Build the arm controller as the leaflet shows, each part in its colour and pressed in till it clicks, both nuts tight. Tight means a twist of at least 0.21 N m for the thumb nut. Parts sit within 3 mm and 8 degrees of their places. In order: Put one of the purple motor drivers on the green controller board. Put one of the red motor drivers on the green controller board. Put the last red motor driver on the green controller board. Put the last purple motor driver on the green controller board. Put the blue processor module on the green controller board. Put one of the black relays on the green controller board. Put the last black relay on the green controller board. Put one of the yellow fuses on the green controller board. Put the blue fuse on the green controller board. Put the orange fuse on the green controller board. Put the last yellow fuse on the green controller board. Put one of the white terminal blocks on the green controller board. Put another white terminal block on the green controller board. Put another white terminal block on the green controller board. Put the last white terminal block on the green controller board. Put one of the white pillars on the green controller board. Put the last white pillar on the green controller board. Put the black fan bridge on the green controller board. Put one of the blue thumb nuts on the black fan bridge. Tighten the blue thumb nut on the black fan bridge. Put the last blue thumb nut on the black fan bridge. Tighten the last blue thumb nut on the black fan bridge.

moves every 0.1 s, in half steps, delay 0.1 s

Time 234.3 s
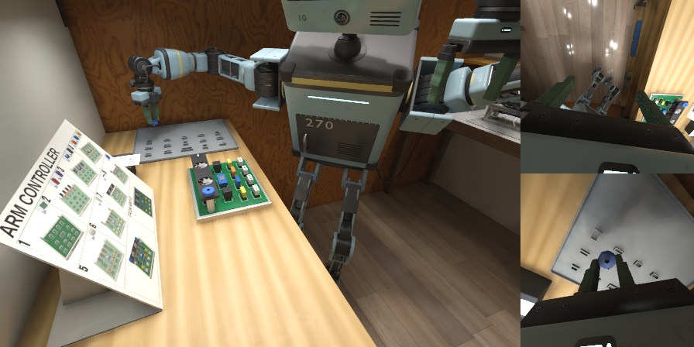C533 R393600495499600501532500595029e456549541 L596539365501600500401501485110e666516365

R575490418499436497500e498506499
R575490418497436496500e490508492
R572490419497438496500e484504487
R574492420499436497500e478504481
R574490420500436500500e474502477
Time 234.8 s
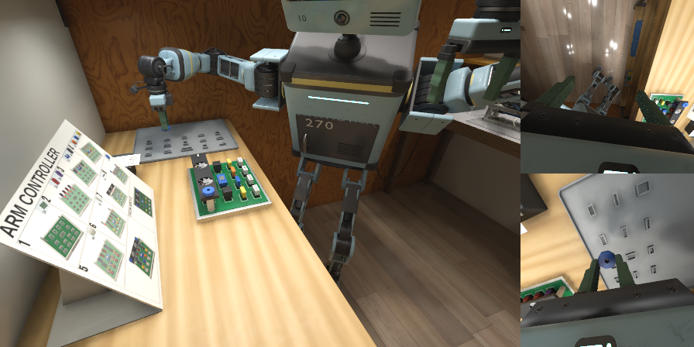C533 R414597474500600500473500596029e455549540 L596539365501600500401501485110e666516365

R574488420498438499500e467506468
R574490420499438497500
R572490419499436497500
R574490420499436497500
R573492422498440499500
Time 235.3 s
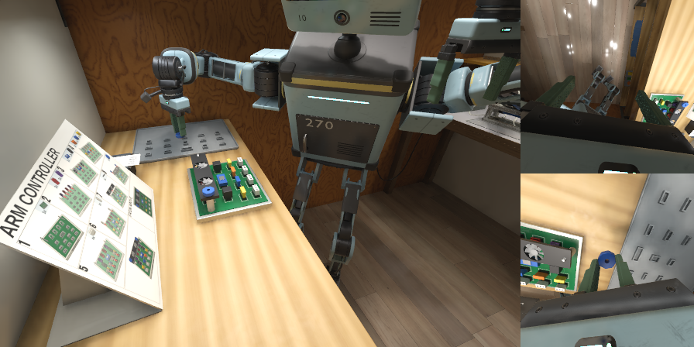C533 R434594452500600500423500564029e445550530 L596539365501600500401501485110e666516365

R568498426500442500500
R561508435501446498500
R539524458499464497500
R517534482498484499500
R504524497
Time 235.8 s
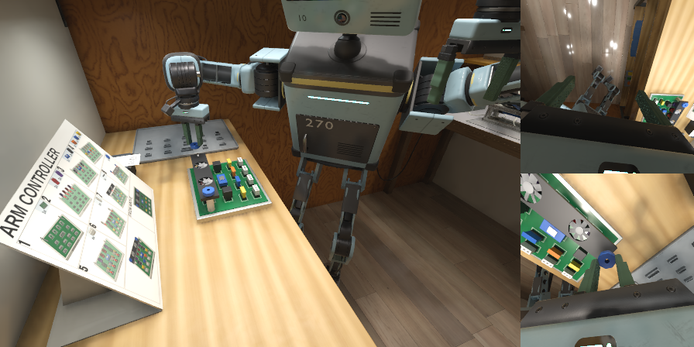C533 R449597437501600501403500524029e434551512 L596539365501600500401501485110e666516365

R500510500
R500502500500500500500
hold
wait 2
R500506500500498500500
R503512499499498502500
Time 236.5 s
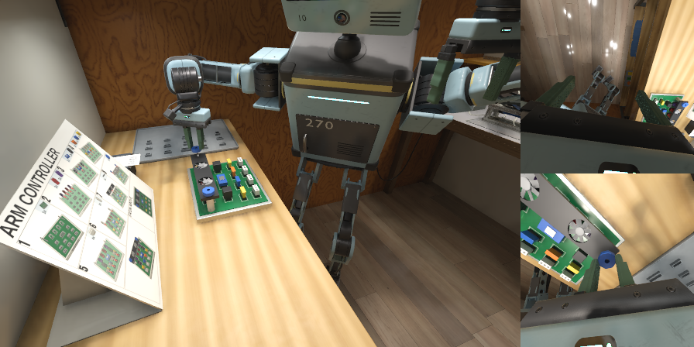C533 R450599437500600500403500523029e434551512 L596539365500600500401500485110e666516365

R502512501
R500510500
R500508500
R500510500
hold
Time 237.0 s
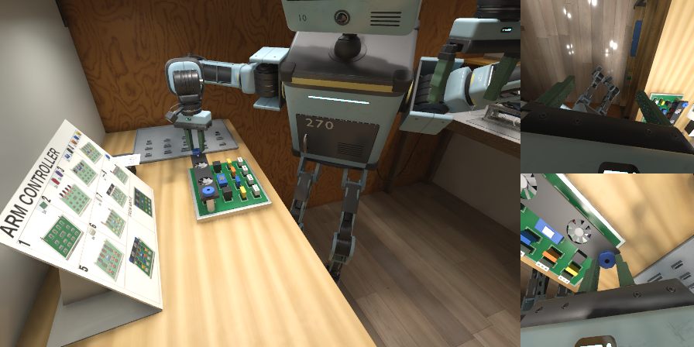C533 R450601436500600500402500522029e434551512 L596539365500600500401500485110e666516365

hold
R500508500500546500500
R500508500500592500500e498506499
R500508500501610498500
R500506500501612498500
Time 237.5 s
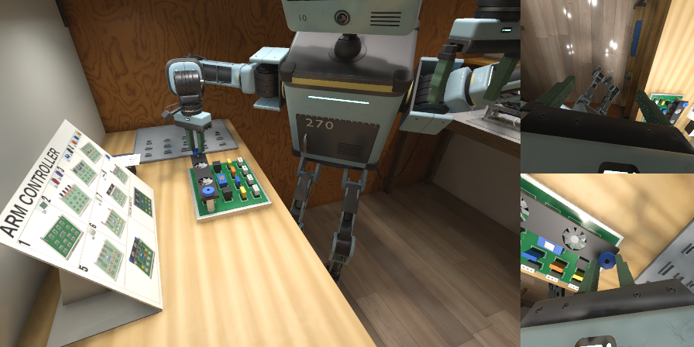C533 R450601437499600499415500553029e434552512 L596539365500600500401500485110e666516365

R500506500500612500500
R500508500500614500500
R500506500500614500500
R500506500500612500500
R501506498500612500500e497506501
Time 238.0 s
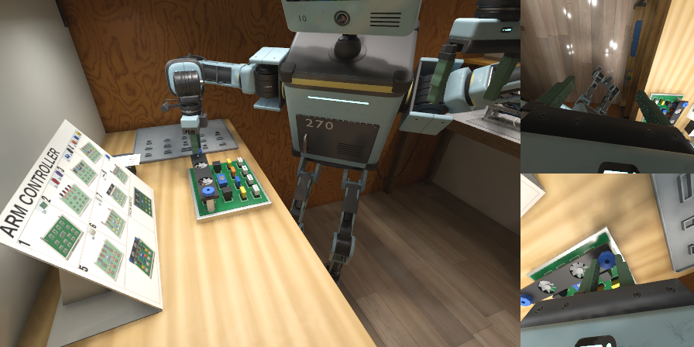C533 R450602437500600500505500600029e434551512 L596539365500600500401500485110e666516365

R501506498499614502500
R501506498499614502500
R501506498500612500500
R501506498500612500500
R501506498499612502500
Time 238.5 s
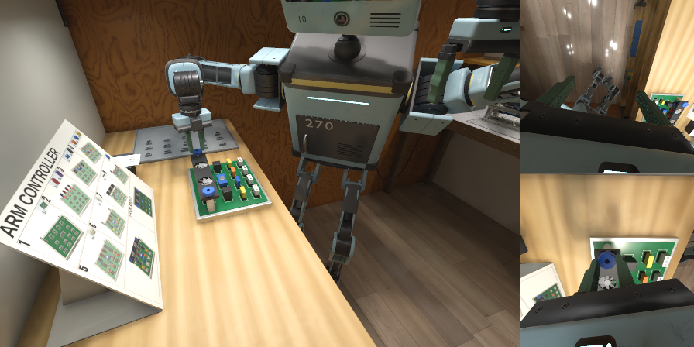C533 R450602436500600500589500545029e434552512 L596539365500600500401500485110e666517365

R501506498499612502500
R501506498499612502500
R501506498499614502500e497504501
R501506498499612502500
R501506498500612500500
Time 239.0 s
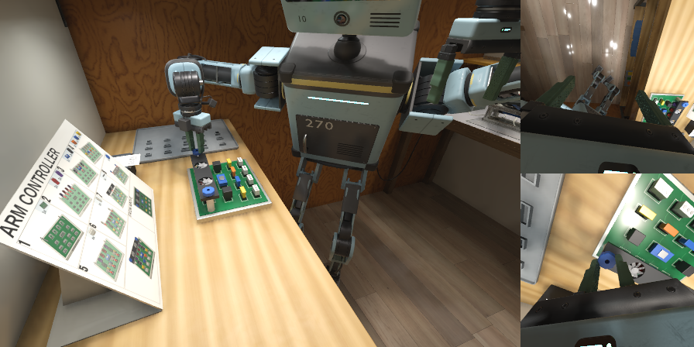C533 R450602436500600500583500444029e434551512 L596539365500600500401500485110e666516365

R501506498500614500500
R501506498500614500500
R501506498500612500500
R501506498499612502500e497506501
R501504498499612502500
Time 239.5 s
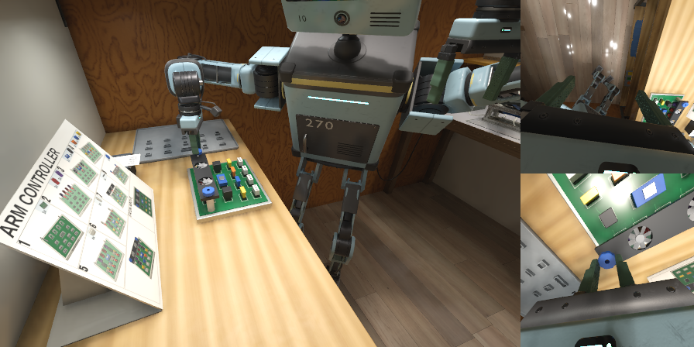C533 R450602437500600500493500400029e434551512 L596539365500600500401500485110e666516365

R501498498500606500500
R501494498500592500500
R501492498499554502500
R499492497500518500500
hold
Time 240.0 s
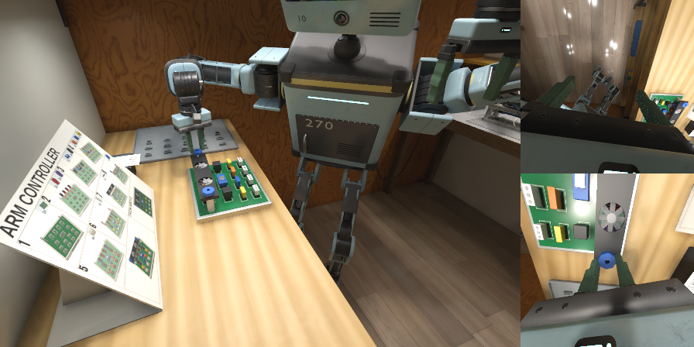C533 R450602437500600500421500439029e434551512 L596539365501600500401501485110e666516365

hold
R500500500
hold
hold
hold
R500500500
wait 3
R500500500500500500511
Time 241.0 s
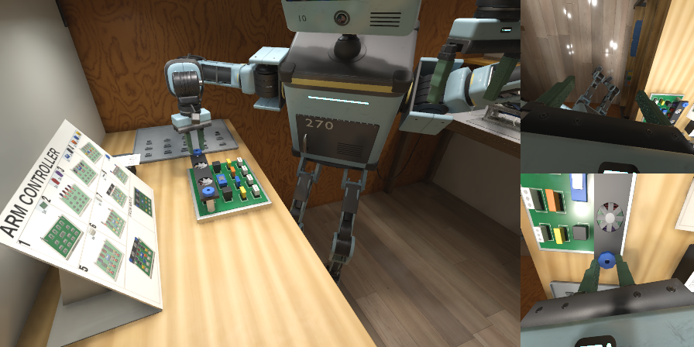C533 R450602436500600500420500440029e434551512 L596539365500600500401500485110e666516365

hold
hold
hold
hold
R500504500500472500500
R502512501500426500500
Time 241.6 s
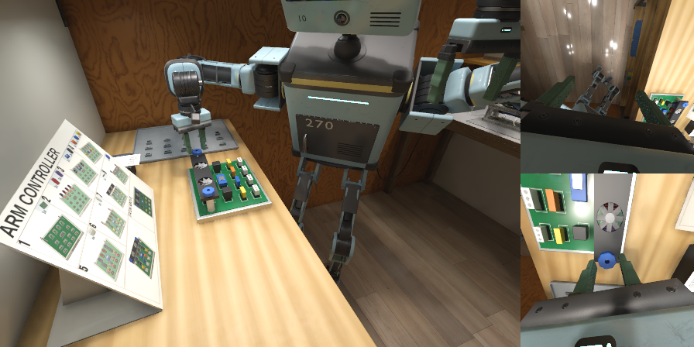C533 R450602436500600500420500440040e434551512 L596539365500600500401500485110e666516365

R502512501500396500500
R502506501498388499500
R500500500499388497500
R500500500500390500500
R500500500500388500500
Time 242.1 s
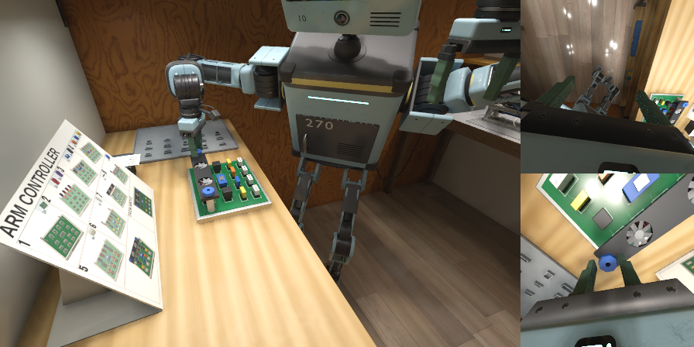C533 R450604437500600500497500400040e434551513 L596539365500600500401500485110e666516365

R500500500500388500500e498506499
R500500500500388500500
R500500500500388500500
R500500500501388498500
R500500500501390498500
